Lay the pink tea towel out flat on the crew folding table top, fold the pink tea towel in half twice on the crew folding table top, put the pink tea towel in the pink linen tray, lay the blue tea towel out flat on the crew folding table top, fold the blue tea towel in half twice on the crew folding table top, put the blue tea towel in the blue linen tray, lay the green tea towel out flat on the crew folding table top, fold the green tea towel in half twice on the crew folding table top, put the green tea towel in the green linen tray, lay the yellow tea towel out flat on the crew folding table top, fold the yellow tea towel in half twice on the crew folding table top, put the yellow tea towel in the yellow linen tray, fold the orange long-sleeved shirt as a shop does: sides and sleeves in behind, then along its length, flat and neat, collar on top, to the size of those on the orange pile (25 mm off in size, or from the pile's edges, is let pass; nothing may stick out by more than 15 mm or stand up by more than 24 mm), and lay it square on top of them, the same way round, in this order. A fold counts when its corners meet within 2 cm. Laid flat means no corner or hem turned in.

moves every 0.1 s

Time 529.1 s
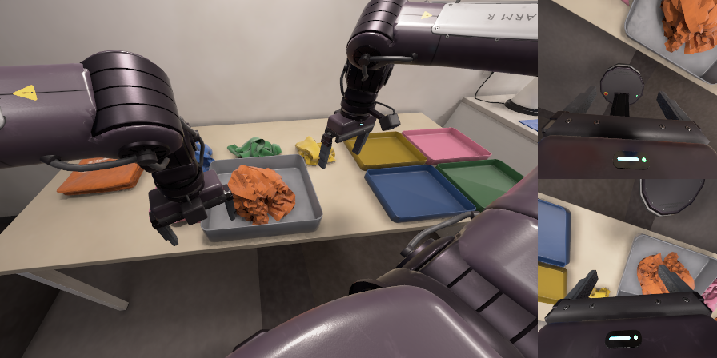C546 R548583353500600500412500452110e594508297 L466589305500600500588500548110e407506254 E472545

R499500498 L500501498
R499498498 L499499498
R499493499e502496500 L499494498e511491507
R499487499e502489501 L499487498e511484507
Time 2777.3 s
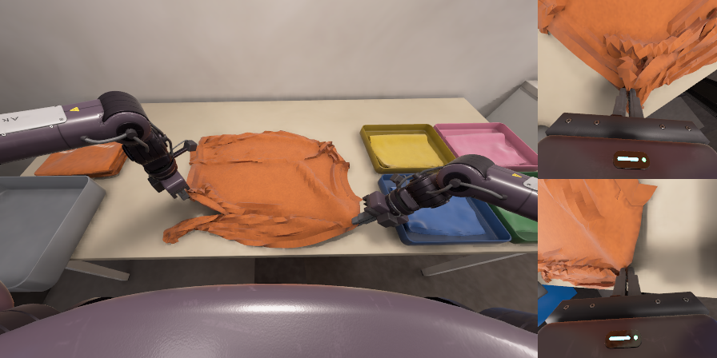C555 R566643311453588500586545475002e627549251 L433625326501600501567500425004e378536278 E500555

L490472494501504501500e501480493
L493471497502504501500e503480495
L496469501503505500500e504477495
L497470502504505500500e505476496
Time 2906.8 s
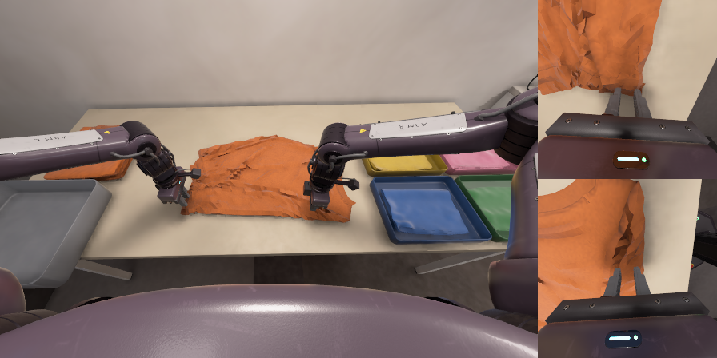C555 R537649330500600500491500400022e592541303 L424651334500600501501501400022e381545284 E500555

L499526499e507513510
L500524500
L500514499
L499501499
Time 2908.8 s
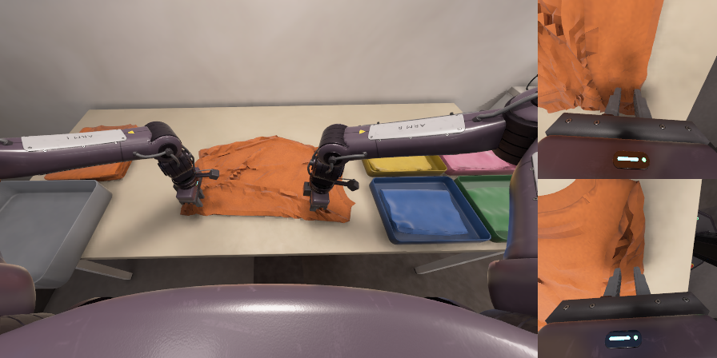C555 R537650330500600500491500400022e591541303 L438650334500600501501501400022e386548290 E500555

hold
hold
hold
hold
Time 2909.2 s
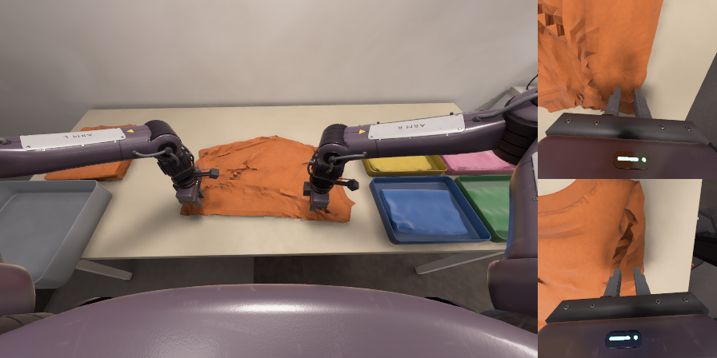C555 R537650330500600500491500400022e591541303 L438649334500600500501500400022e386547290 E500555

R503501497501499500500
R509501496503498500504
R519501493505496500500
R527502489507495500508e539507471
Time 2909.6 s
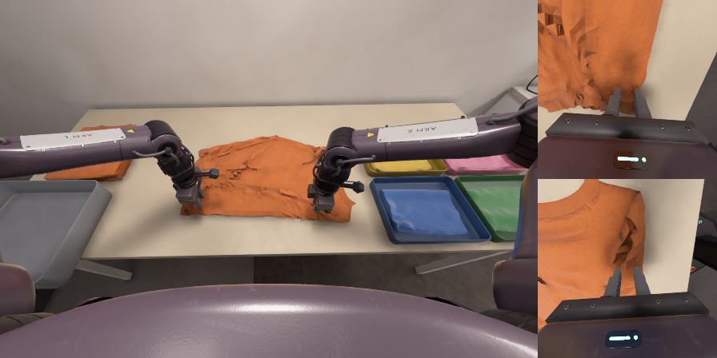C555 R541650328500600504495504400026e596541300 L438649334500600500501500400022e386547290 E500555

R532501487509494500500e544509463
R533501486509494499503e543507457
R529503488508494499500e538511456 Le507496507
R525507490506495500500e534515456
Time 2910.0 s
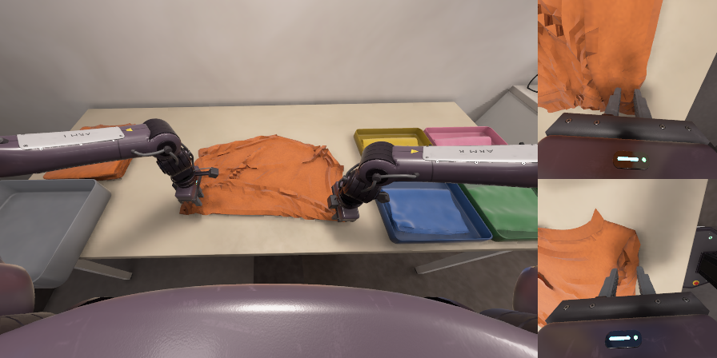C555 R555649323499599517504517401033e612545285 L438648334500600500501500400022e386546290 E500555

R518513494505497500500e524512467
R510519495
R503517498
R500514500
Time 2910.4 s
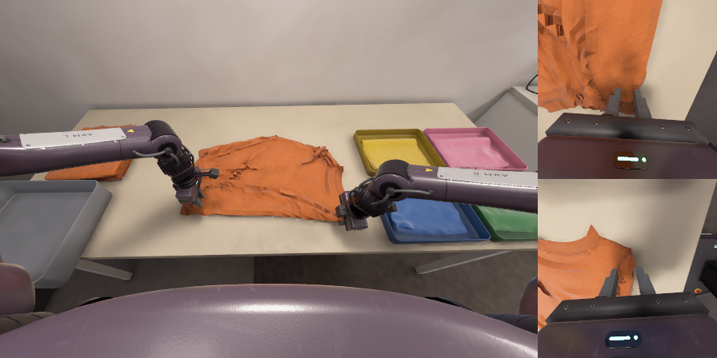C555 R561657321499598521507521402033e617550279 L438649334500600500501500400022e386547291 E500555

R499511500
R499508499e504506493
R499506499e505507491
R499504499e505506491
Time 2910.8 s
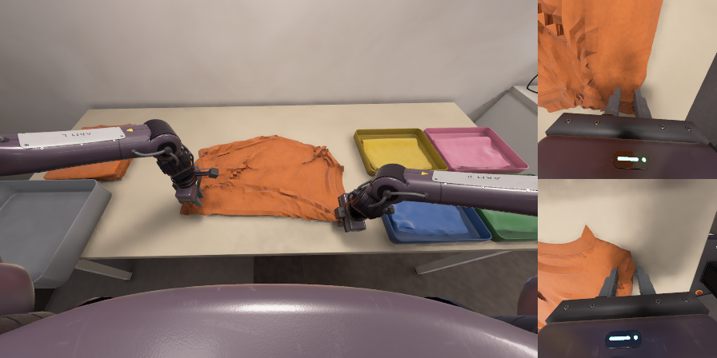C555 R561660322499598521507521402033e617552279 L438649334500600500501500400022e386546291 E500555

hold
hold
hold
hold
R499503499500499500495
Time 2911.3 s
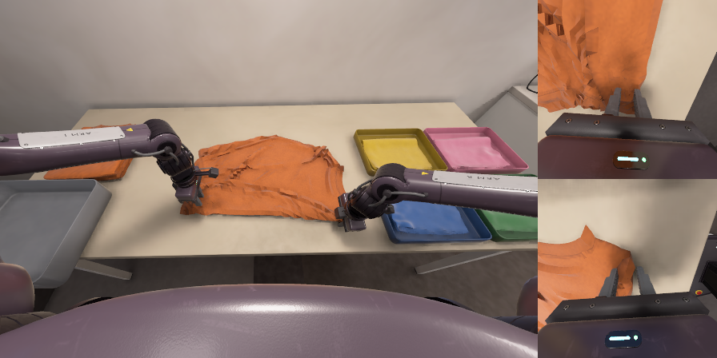C555 R561660322499598521507521402033e617552279 L438648335500600500501500400022e386546291 E500555

hold
hold
hold
R499502501501501500495
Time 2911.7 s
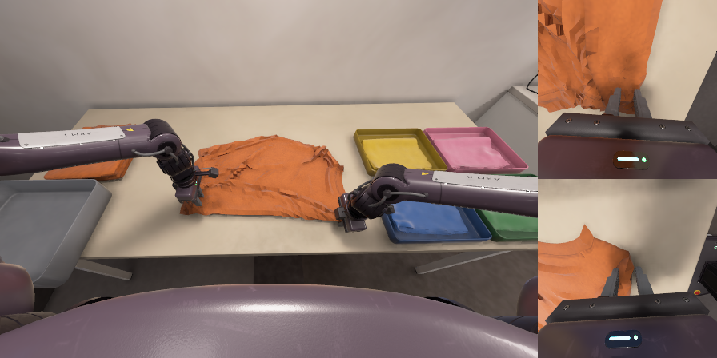C555 R561660321498598520507520402028e617552279 L438648335500600500501500400022e386546291 E500555

R498503502
R498503502501500500495
hold
R498503503501500500495
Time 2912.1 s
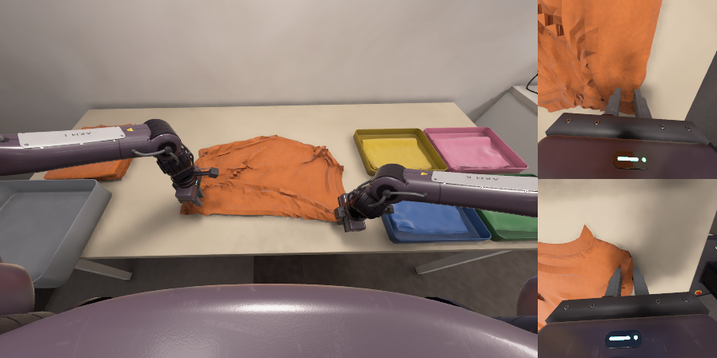C555 R561660322499598521507521402019e617553279 L438648335500600500501500400022e386546291 E500555

R498503504
R498503503500500500495
R498503504
R498502502500500500497
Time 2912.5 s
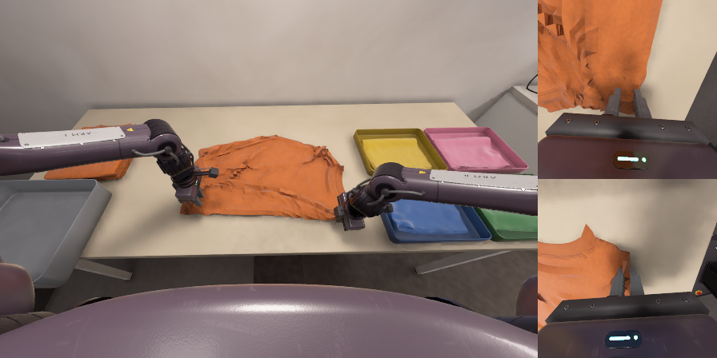C555 R561660323499598520507520402009e616553280 L438649335500600500501500400022e386546291 E500555

R498503502501500500500
R499503501
hold
R499503501
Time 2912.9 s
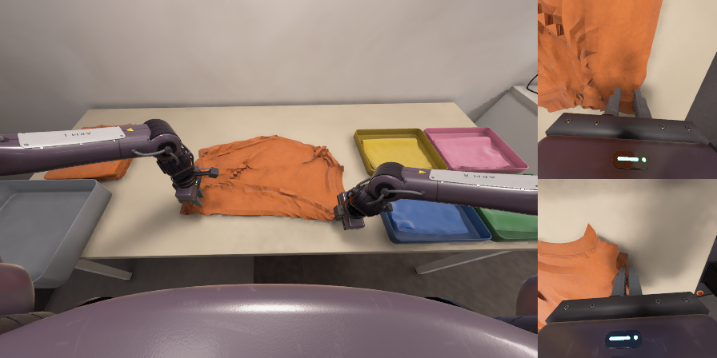C555 R561660324498598521507521403005e616553280 L438649335500600500501500400022e386546291 E500555

R499503501
R499504501
hold
hold
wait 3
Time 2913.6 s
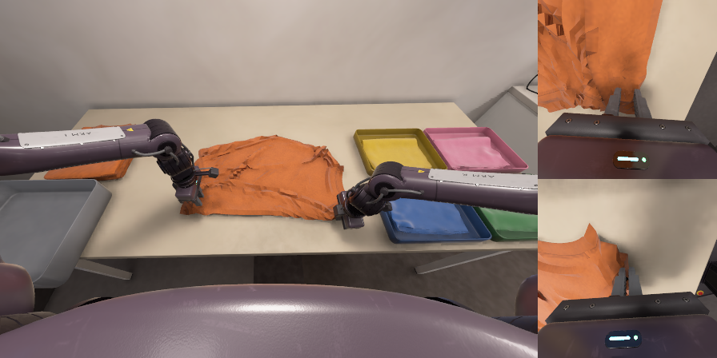C555 R561660324498598521507521403005e616553280 L438648335500600500501500400022e386546291 E500555

R499502500498500499500
R499501500496501499500
R499499500493502500500
R500496498490502499500
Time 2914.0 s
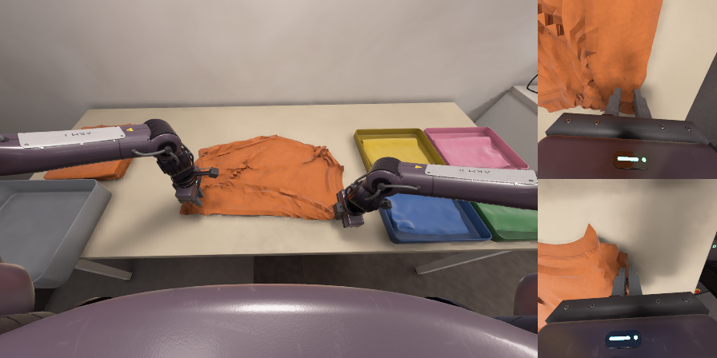C555 R561660324499599515506515401005e615552282 L438649335500600500501500400022e386546291 E500555

R500494498488502499500
R499493500487502499500
R500495501486502499500
R500496502485502500500
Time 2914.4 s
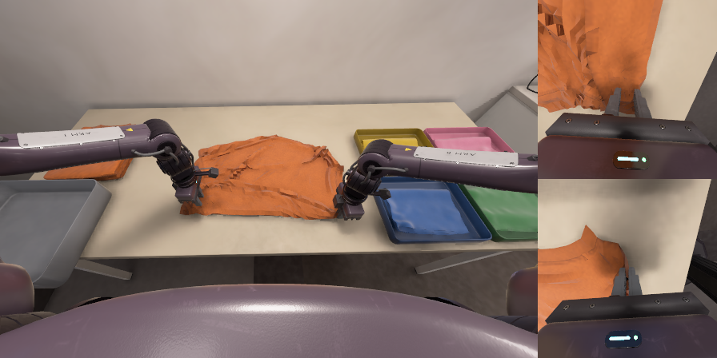C555 R561657324500600496503496400004e610551288 L438648334500600500501500400022e386546290 E500555

R499497503484502500500
R499498503484501499500
R498499503484501499500
R498500503484502499500e472499523
